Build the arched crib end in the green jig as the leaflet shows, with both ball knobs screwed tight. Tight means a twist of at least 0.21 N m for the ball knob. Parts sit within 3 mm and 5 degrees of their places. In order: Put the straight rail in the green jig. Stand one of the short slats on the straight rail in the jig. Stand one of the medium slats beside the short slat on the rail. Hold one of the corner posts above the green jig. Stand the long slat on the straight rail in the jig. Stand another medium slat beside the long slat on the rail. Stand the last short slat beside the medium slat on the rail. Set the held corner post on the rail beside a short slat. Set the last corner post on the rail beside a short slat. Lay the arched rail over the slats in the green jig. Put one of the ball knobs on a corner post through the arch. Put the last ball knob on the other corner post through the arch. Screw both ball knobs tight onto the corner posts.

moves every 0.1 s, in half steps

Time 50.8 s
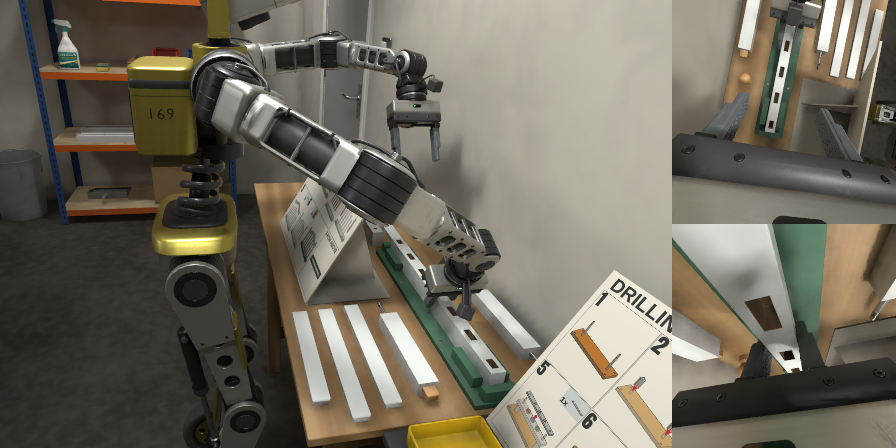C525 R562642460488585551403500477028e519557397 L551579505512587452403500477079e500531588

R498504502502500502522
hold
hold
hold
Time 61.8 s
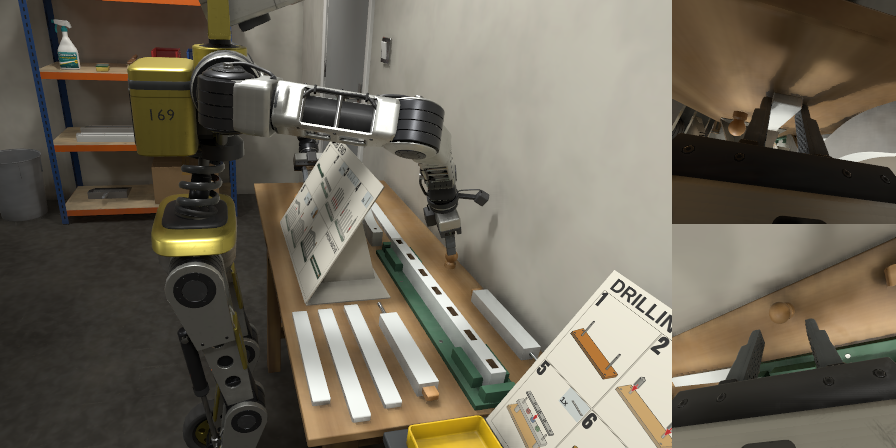C525 R577632508528591531513528405050e535545435 L490647630517570431597500523029e454565617

R511510513494476488500
R506508508498484491500
R503506503499492496500
hold
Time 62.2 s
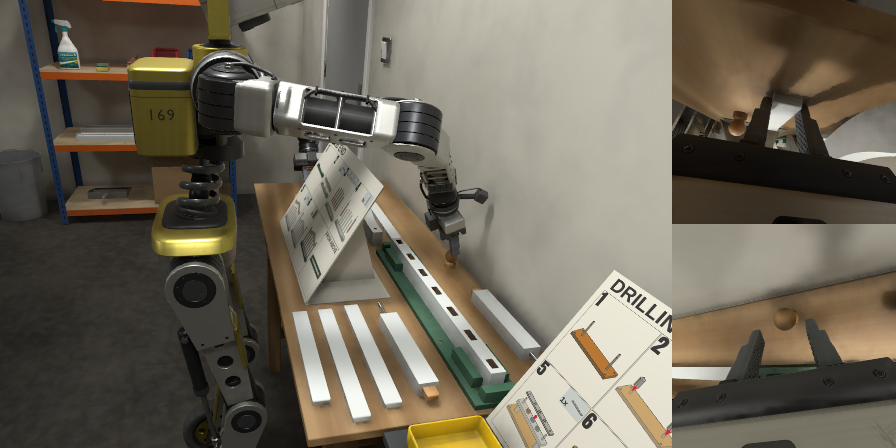C525 R579633510530590532527524407050e535547437 L490647630517571431597500523029e454565617

hold
hold
R502504500
R503512503
R506522508
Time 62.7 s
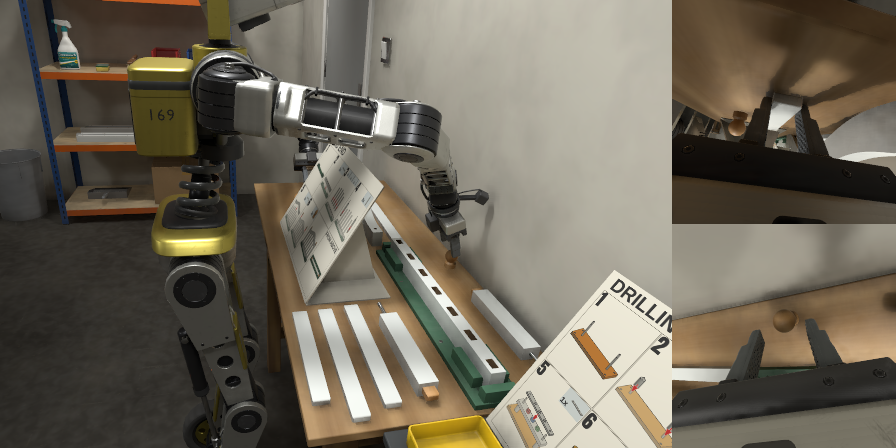C525 R579635510530590532527524407050e535548438 L490647630517571431597500523029e454565617

R508528510
R510532510
R510530510
R508524510
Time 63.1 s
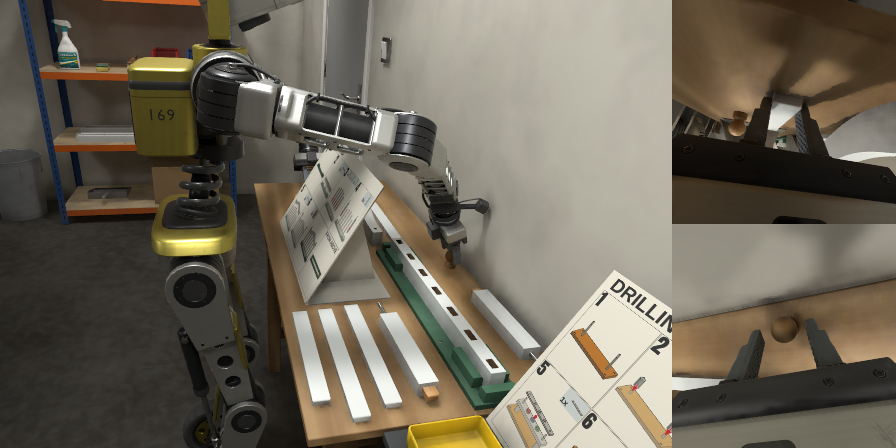C525 R581641512530590532527524407050e534553442 L490647630517570431597500523029e454565617

R507516506
R503508503
hold
hold
hold
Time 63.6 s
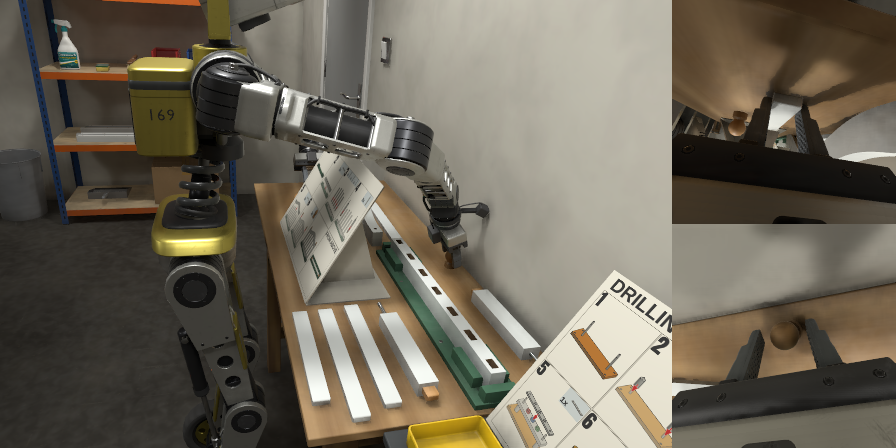C525 R582643513530590532527524407050e534555444 L490647630517570431597500523029e454565617

R500500500498500500460
R500500500498500500460
R500500500500500500460
R500500500500500500490
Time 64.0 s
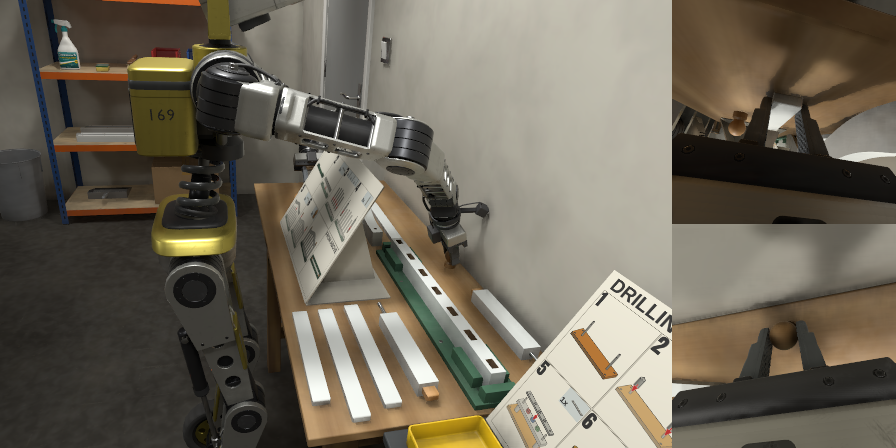C525 R582643513530590531527523407030e534555444 L490647630517570431597500523029e454565617

R500500500500500500490
R500500500500500500490
hold
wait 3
R498496500 L500490502
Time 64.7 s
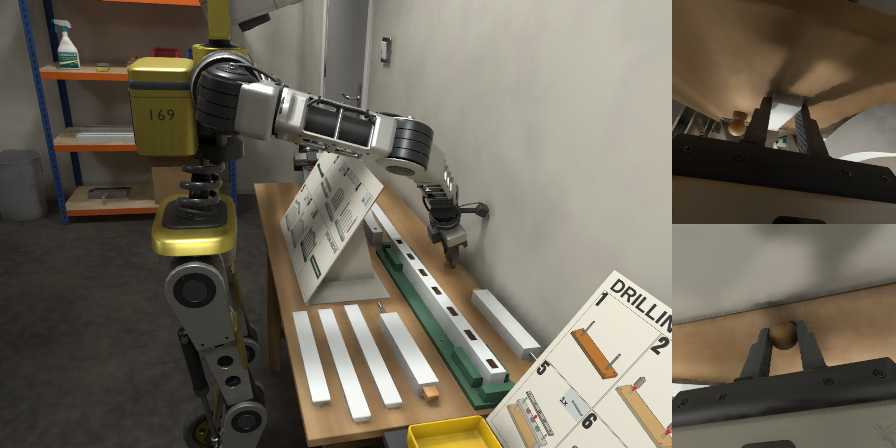C525 R582643513530590532527524407029e534555444 L490647630516571431597500523029e454565617

R498490500 L499478504502500500500
R497482497 L499460504505502497500
R495474495 L499444504507506495500
R496470491 L500428502512510492500
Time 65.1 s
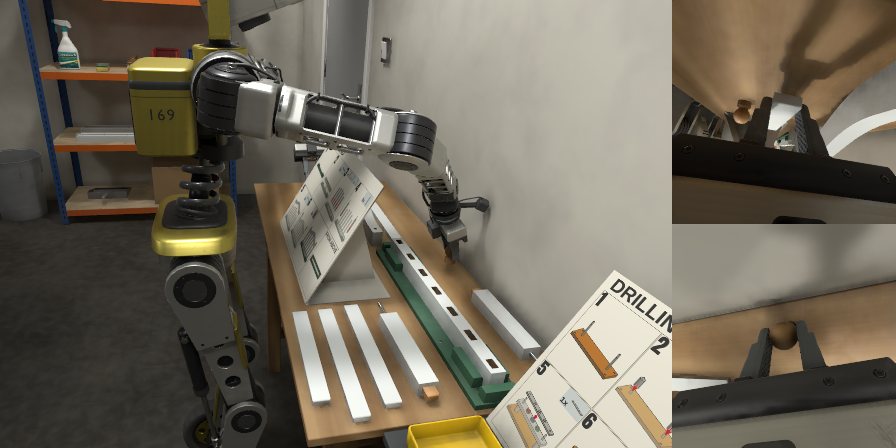C525 R581639513530590532527523407029e534552442 L489637631516573434598497520029e448555621

R493468486 L500420498517516487500
R492462482e504464474 L498414498520520484500
R492460480 L499412496522520484500
R493460476 L501416496524520485500
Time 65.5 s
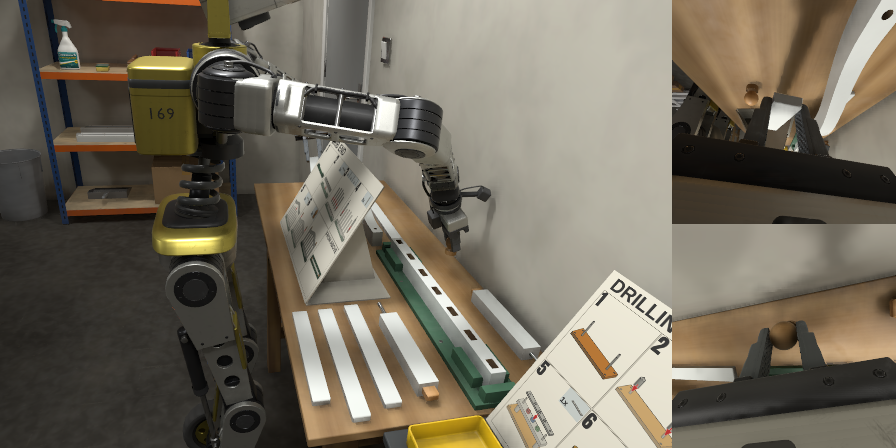C525 R580631509530590532527524407029e535545437 L489619631516582445599484505029e431542623

R492462470 L503422497526522485500
R494464462 L507434495526522485500
R497472458 L510446494524522485500
R499480457 L514454493524522483500e469508493
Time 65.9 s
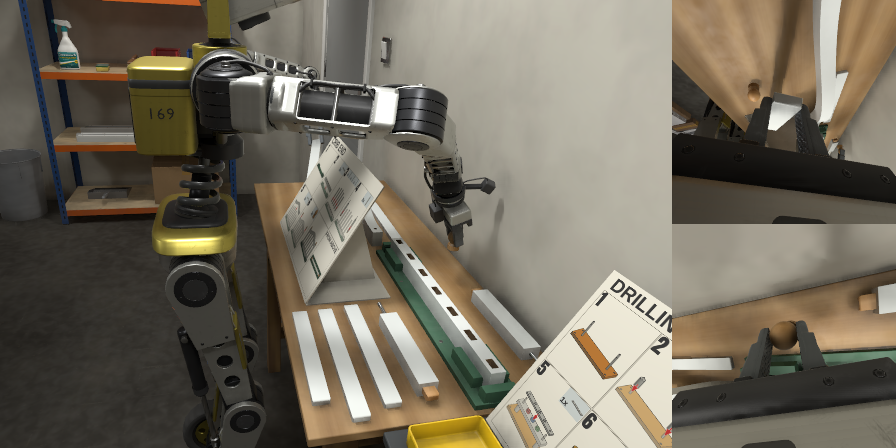C525 R579624500530590532527524407029e534540428 L491605630518589459595474485029e419540621

R499484457e492482463 L518456492524522483500
R501490451 L518458492526522485500
R505492450 L518458492526522485500
R504500446 L517458489524522483500
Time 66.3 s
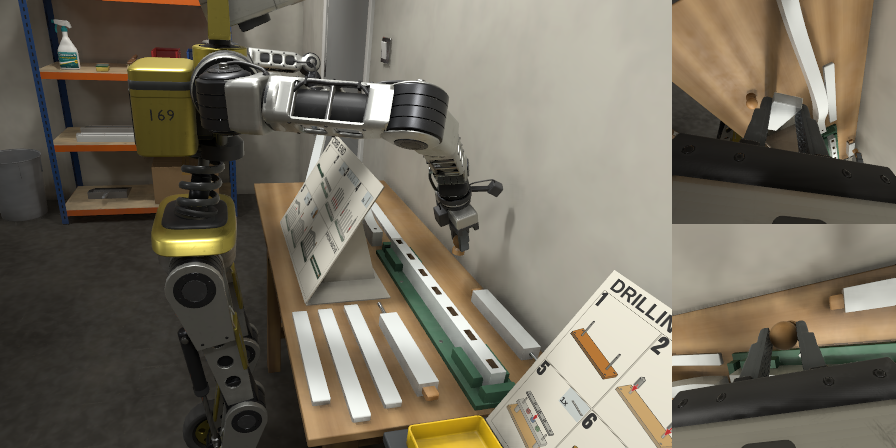C525 R579622490530590532527524407029e532537419 L495596628523594474588468464029e414541620

R504500446 L517458489524522483500
R504498446 L516460491524522485500e487510493
R504498446 L516460491524520485500
R504500446 L516458491524520483500
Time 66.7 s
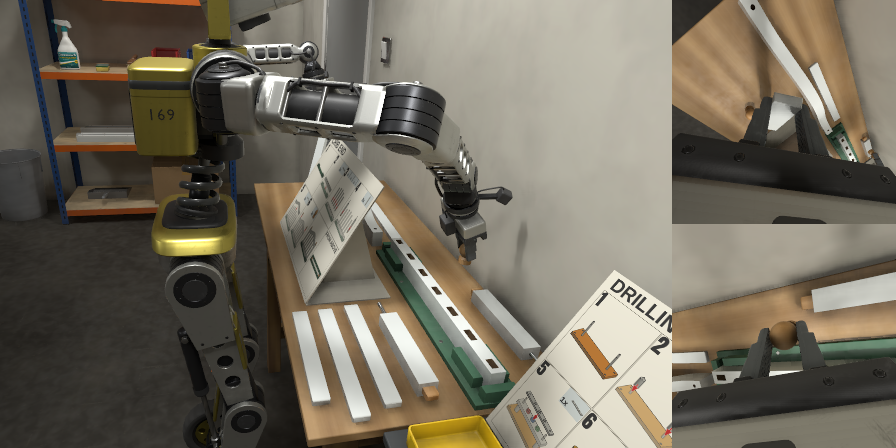C525 R580622478530590532527524407029e529536410 L498588626531594487576467445029e411543619

R502502445 L516458491526522483500
R497500448 L521458490526522483500
R492500453 L525458489526522485500
R487500458 L532460487526522485500
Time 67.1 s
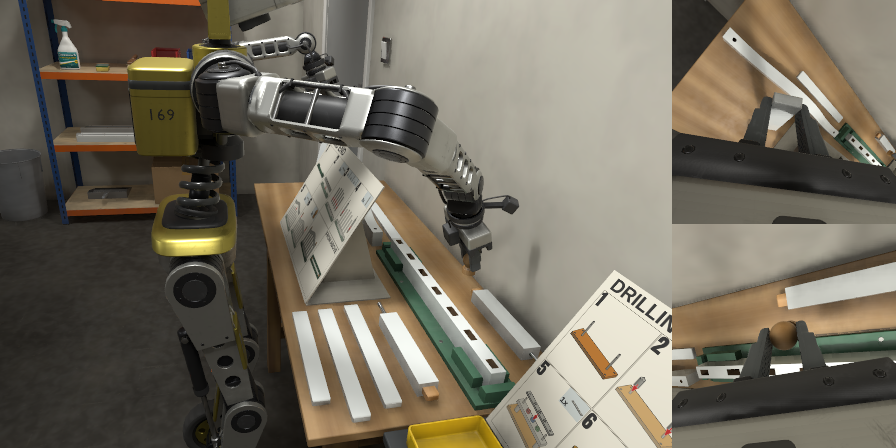C525 R579622468530590532527524407029e525537402 L503579624541591500562472427029e410543618

R482500461e476510462 L543464483524522483500
R475500466 L556466478524522483500
R465500472 L566464472526522483500
R458500478 L571466469526522485500
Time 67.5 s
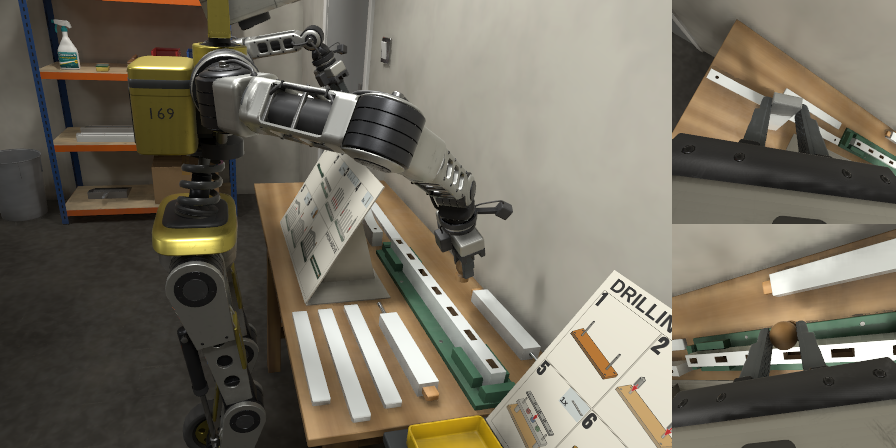C525 R574622461530590532527524407029e519538394 L514572620551586508548479415029e415541620

R451502481 L573468469526520485500
R449502482 L573470469526520483500
R451502483 L571470467524522483500
R452504485e466516468 L564474461522520484500e528492502
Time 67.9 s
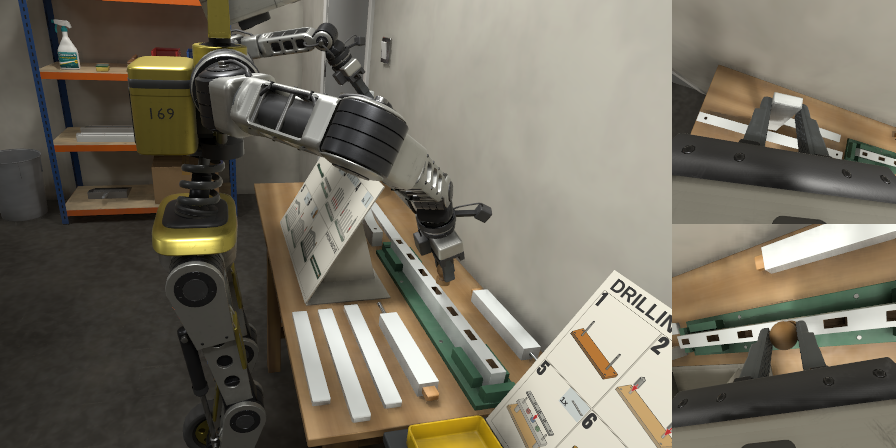C525 R562622457530590532527523407029e513538387 L531565612564576515530493405029e426537623

R452506487 L556478451519516488500
R455508490 L548486433512510492500
R461510493 L539496417507506495500
R462516496 L532502405
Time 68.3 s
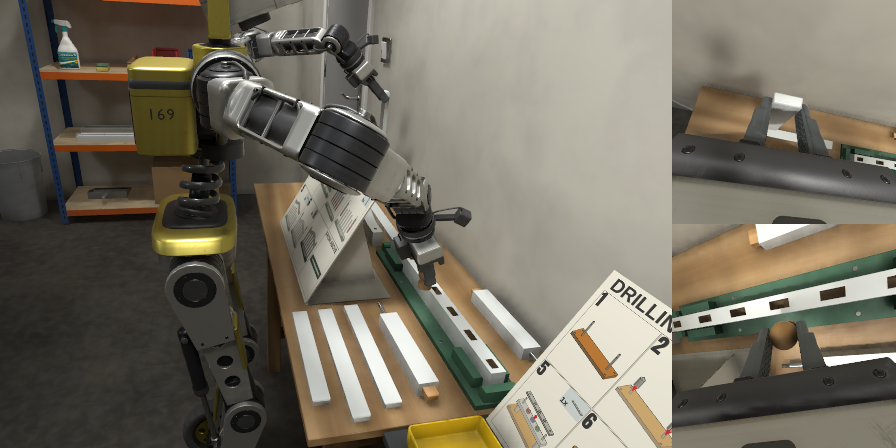C525 R553624455530590531527523407029e507541382 L540563597569571516523500403029e438534623

R464518496 L525502399
R471522500 L524504395
R477524501 L524506393e594472476
R481526504 L524508393
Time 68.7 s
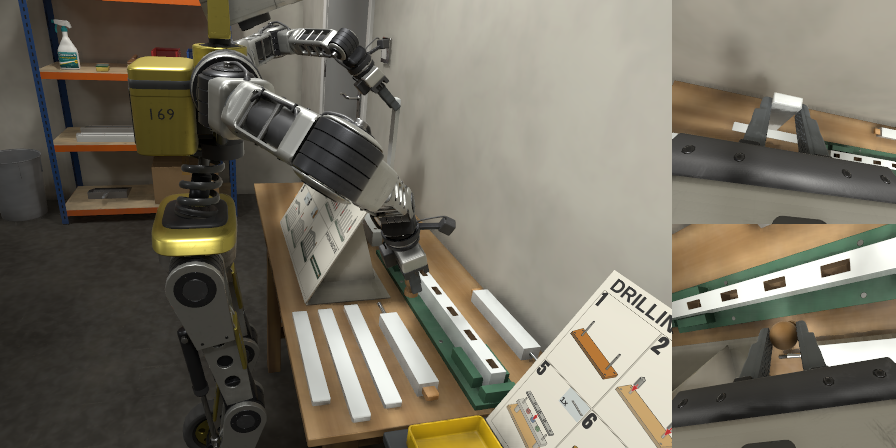C525 R547629455530590531527523407029e505543380 L546564574569571517523500403029e457529620

R483526504 L522508394
R487524503 L521508396
R491520502 L521506398e593478441
R496520501 L516506399
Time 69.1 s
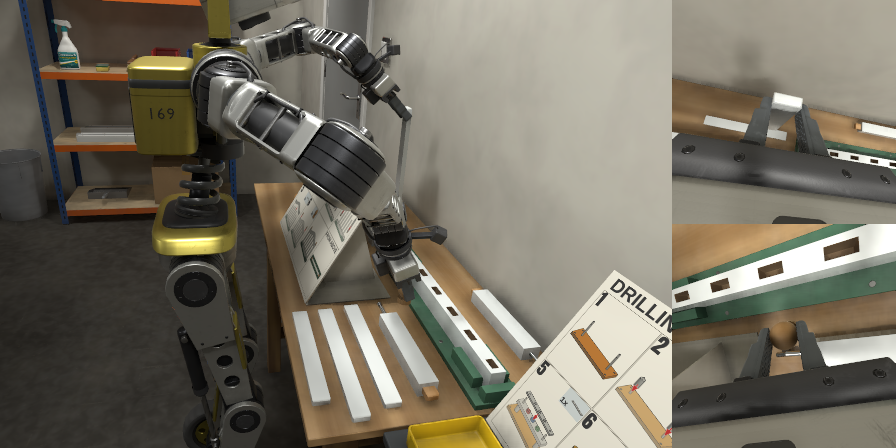C525 R545634456530590532527524407029e506545381 L550565552569571517523500403029e478525609

R496518499 L513506398
R498516500 L509508397
R500516500 L507508395e571490413
R500518500 L504508392
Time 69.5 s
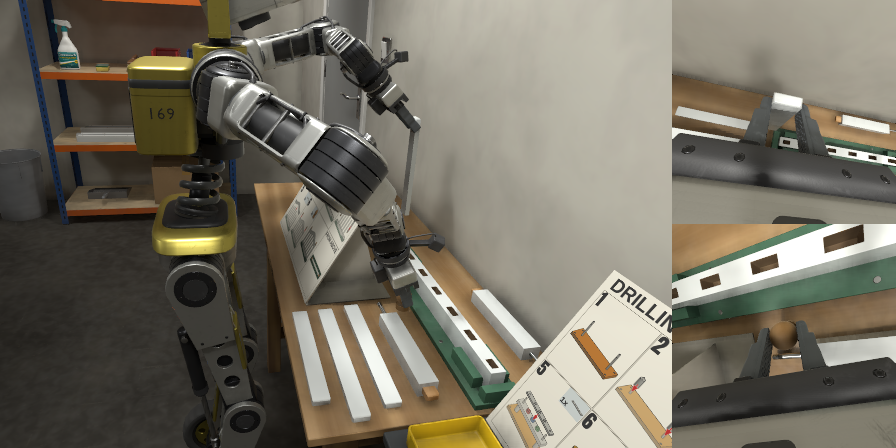C525 R544638455530590531527523407029e507547382 L552567530569571517524500403029e495523593

R500516500 L502508392
R500516500 L501508394
R500516500 L502510398
R500516500 L502514408e530502410
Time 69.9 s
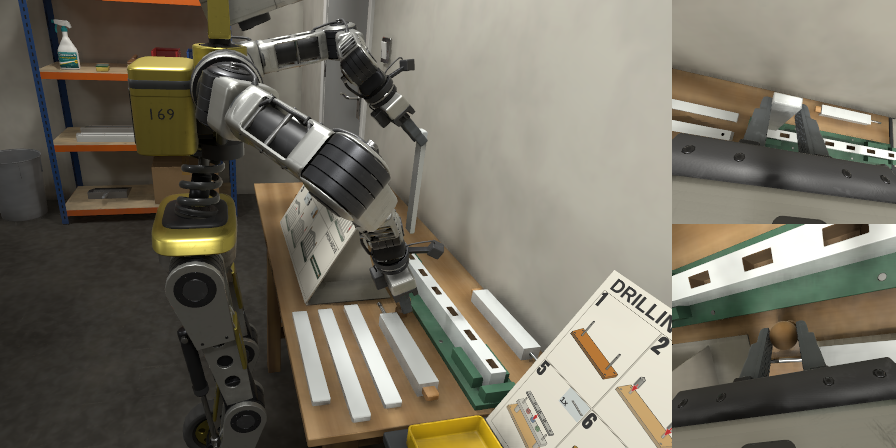C525 R544641455530590532527524407029e508549383 L552569508569571517524500403029e506523572

R498516500 L501518422
R498512498 L501518449
R500508500 L500518473
L500510492
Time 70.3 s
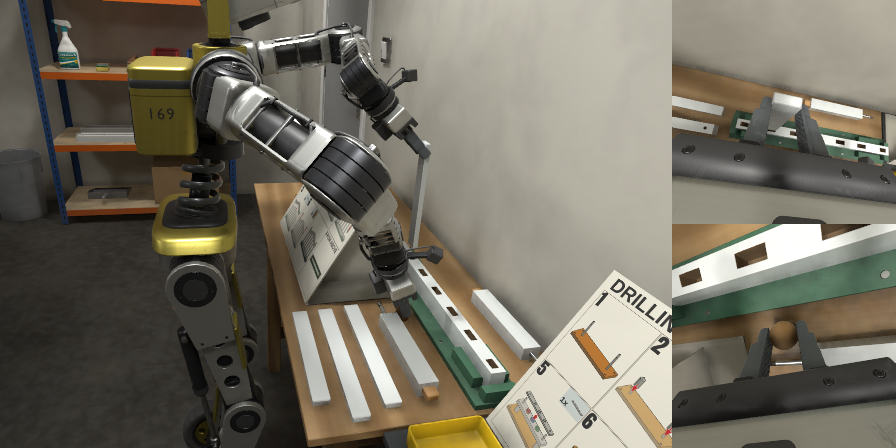C525 R544643455530590532527524407029e508550384 L553573498569571517524500403029e509524560

hold
hold
L500502500
L500506500
L500510500
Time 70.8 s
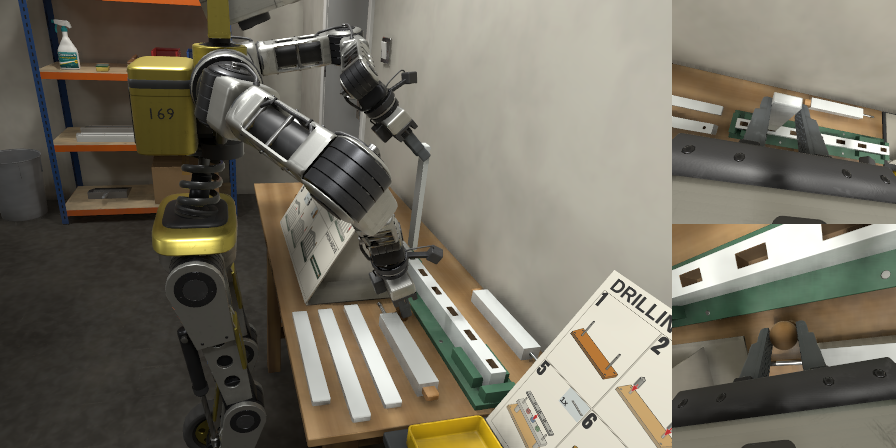C525 R544643455530590532527523407029e508550384 L553574498569571516523500403029e509525560

R500502500500500500514 L498512500
L498514498
L500514498
L502514500
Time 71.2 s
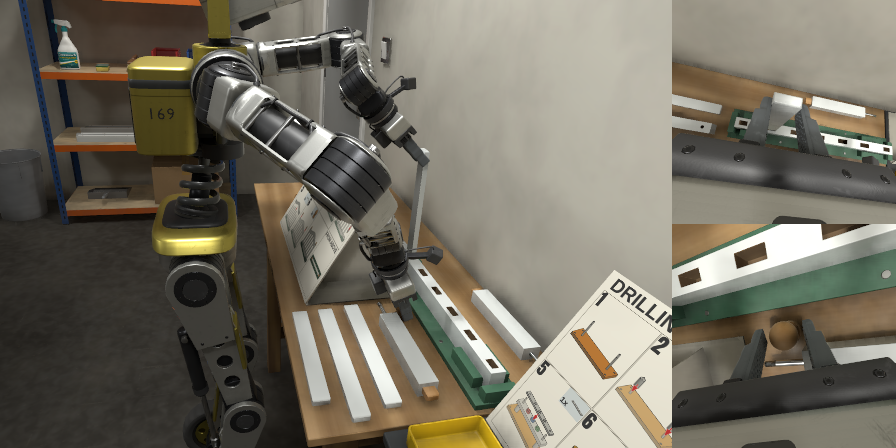C525 R544643455530590531527524407043e508550384 L552576498569571516523500403029e509527560

R500500500500500500505 L500514502
L500510502
L500506500
L500504500
